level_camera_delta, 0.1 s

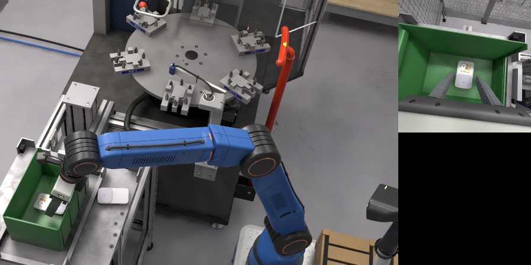R -261 1398 887, -34 94 8, 21 0 98, 68. Camera 1487, 8 76 64, 99 -10 0

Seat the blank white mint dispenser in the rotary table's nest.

R502484500500500500500
